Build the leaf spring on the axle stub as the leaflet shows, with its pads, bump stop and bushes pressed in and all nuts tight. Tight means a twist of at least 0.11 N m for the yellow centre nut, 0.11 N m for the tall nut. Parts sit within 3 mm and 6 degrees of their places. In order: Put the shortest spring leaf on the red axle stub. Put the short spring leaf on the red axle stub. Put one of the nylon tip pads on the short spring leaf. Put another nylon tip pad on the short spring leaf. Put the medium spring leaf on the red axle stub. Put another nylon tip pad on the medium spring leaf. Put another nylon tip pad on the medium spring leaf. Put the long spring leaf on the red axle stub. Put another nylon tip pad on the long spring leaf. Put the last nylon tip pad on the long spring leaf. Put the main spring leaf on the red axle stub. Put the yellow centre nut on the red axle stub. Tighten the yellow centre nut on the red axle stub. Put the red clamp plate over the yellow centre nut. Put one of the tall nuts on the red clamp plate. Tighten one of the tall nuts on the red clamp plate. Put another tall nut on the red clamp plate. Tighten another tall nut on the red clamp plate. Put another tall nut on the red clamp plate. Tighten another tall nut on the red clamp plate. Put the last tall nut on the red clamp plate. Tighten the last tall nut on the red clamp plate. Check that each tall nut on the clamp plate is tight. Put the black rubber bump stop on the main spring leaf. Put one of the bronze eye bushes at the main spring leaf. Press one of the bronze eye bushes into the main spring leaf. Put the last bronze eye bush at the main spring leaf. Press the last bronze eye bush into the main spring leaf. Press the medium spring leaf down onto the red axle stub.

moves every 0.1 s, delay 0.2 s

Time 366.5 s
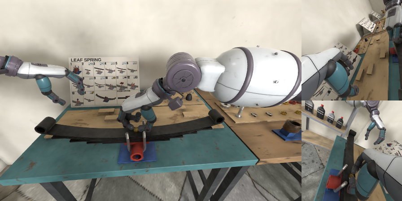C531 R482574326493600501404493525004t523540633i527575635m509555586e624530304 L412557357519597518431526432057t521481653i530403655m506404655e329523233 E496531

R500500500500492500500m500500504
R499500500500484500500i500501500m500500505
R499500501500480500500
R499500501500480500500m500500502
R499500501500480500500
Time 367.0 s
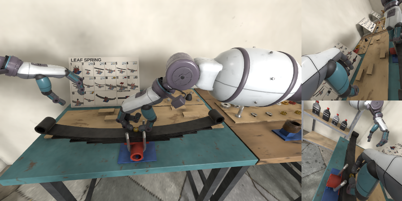C531 R482574326493600501401493514006t524539633i527577635m509555590e623532305 L412557357519597518431526432057t521481653i530403655m506404655e329523233 E496531

R499500500500480500500e488508509
R499500500499480500500
R500500500499481500500
R500501500500488499500
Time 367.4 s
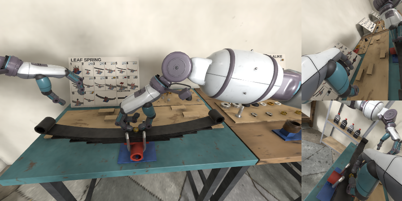C531 R482574326493600499401493485006t524539633i526577635m509555592e619536308 L412557357519597518431526432057t521481653i530403655m506404655e329523233 E496531

R500501500500496499500m500500501
hold
hold
Rt500503500i500497500
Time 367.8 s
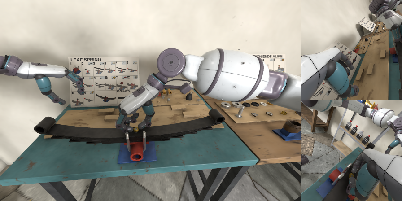C531 R482574326493600498406493467006t524539633i526577635m509555592e616539310 L412557357519597518431526432057t521481653i530403655m506404655e329523232 E496531

Rt500505500i500495500
hold
Rt500499500i500501500
Rt501502498i501497498m500500499
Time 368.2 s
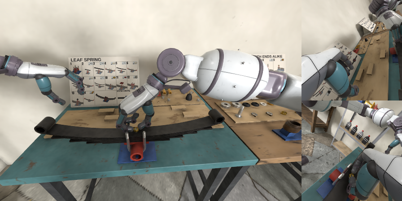C531 R482574326494600498406493467003t524541633i527575635m509554593e616539310 L412557357519597518431526432057t521481653i530403655m506404655e329523232 E496531

Rm500500497
R500500500500504500500t500503499
R500500500500512500500t500504499i500496499m500500497
R501500500500518500500t500505499m500500497e514488491
R502500500500520500500m500500497
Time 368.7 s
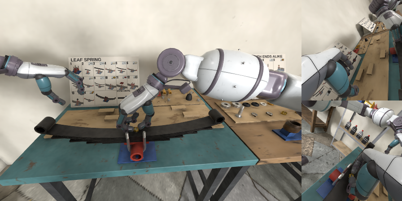C531 R482574326494600498405493469003t524541633i527574635m509555590e616539310 L412557357519597518431526432057t521481653i530403655m506404655e329523232 E496531

R501500500500520500500t501506498i501495498m500500496
R501500500500520501500i501494497m500500496
R501500500501520501500t501507497i501493497
R501501499501520500500t501508497e507486493
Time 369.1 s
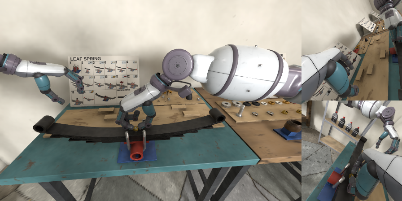C531 R482573325494600499400494496002t524541633i527574635m509555587e621532306 L412555356519596518431526432057t521481653i530403655m506404655e329522232 E496531

R500501499500516500500i502492496
R500501499500508500500t501509496i502491496
Rt501510496
Ri501490495
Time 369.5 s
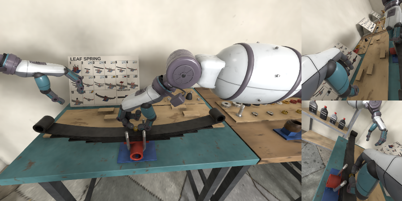C531 R483573326493600501403493524002t524541633i527574636m509555584e624528304 L412555357519596518431526432057t521481653i530403655m506404655e329522232 E496531

R499501499500500500500t501511495
Ri502489495
hold
Rt501506497i501494497
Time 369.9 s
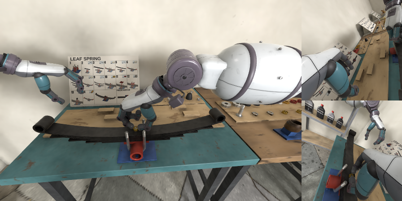C531 R483572325493600502404493526002t524542633i527574636m509555584e624527303 L412555356519597518431526432057t521481653i530403655m506404655e329522232 E496531

Rt500501500i500500499
Rt500499500i500501500
hold
R500501500t500498500i500502500
Rt500498500
Rt501497500i500502500
Rt501499500m500500502
R499500500500495500500m500500505
R499500500500488500500t500501500m500500507
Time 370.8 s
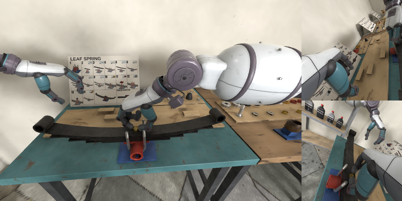C531 R483573325493600501404493526006t524538633i527576635m509555584e624528303 L412555356519597518431526432057t521481653i530403655m506404655e329522232 E496531

R499500501500482500500
R500500501500480500500m499500504
R499500501500480500500e491509507
R499501500500480500500
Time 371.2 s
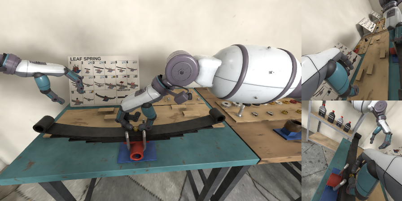C531 R482573325493600501400493507006t524539633i527577636m509555591e623530305 L412555356519597518431526432057t521481653i530403655m506404655e329522232 E496531

R498500500499480500500m500500501
R500501500499480499500
R500499501500484500500
R500500500500492500500e494501504
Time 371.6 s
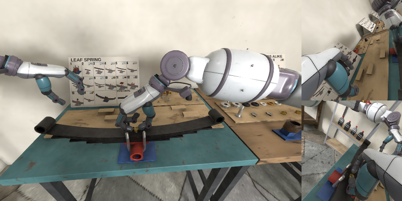C531 R482574326493600498403493478006t524539633i527577636m508554593e619536308 L412556357519597518431526432057t521481653i530403655m506404655e329523233 E496531

hold
hold
hold
Rt500503500i500496500
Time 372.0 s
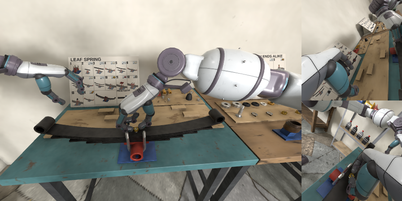C531 R482574326493600498406493467006t524539633i527577636m508554593e616538310 L412556357519597518431526432057t521481653i530403655m506404655e329523232 E496531

Rt500505500i500495500
Ri500495500
Rt500502498i500497498
Rt500503498m500500498
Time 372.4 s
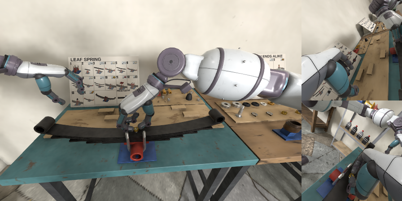C531 R482574325493600498406493467003t524541634i527574636m508554593e616537310 L412556357519597518431526432057t521481653i530403655m506404655e329523232 E496531

Rt500504498i501495498m500500497
R500501500500504500500i501496499m500500497
R500501500500512500500m500500497
R501501501500518500500t501505498i501496498
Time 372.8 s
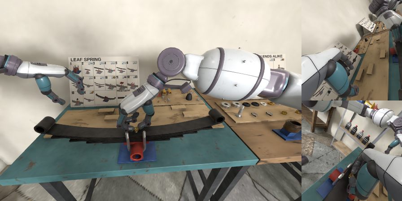C531 R482574325493600498406493468002t524541633i527573635m508554591e616537310 L412556357519597518431526432057t521481653i530403655m506404655e329523232 E496531

R501501500500520500500e513487490
R501501500500520500500t502506498i501495498m500500498
R501501500500521500500
R501501500500521500500t502507497i501494497m500500498
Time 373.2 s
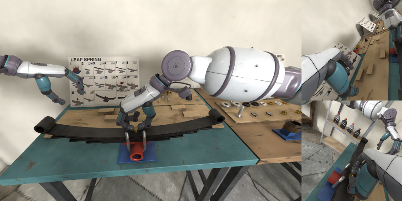C531 R482574326493600499401493492002t523541633i527573635m508554588e620534307 L412556357519596518431526432057t521481653i530403655m506404655e329523232 E496531

R501501499501520500500
R500501499501516501500e504490495
Rt502509496i501492496m500500499
R500501500
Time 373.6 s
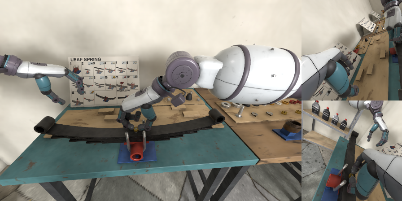C531 R482573326494600501403494521001t524542633i528573635m508554586e624529304 L412556357519596518431526432057t521481653i530403655m506404655e329523232 E496531

R500501500500500500500
Rt502510496i501491496m500500498
Rt501505498i500495498m500500499
Rt500500499i501500500m500500501
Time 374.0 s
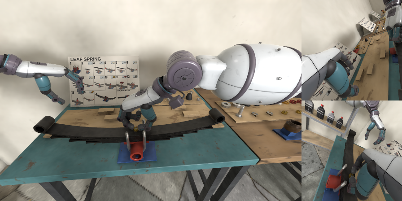C531 R483573326493600501404493525001t524542633i527573635m508554585e624527303 L412556357519596518431526432057t521481653i530403655m506404655e329522232 E496531

Rt500499500i500501500m500500501
Rt500499500
Rt500498500i500502500
Rt500498500i500502500
Rt500498500
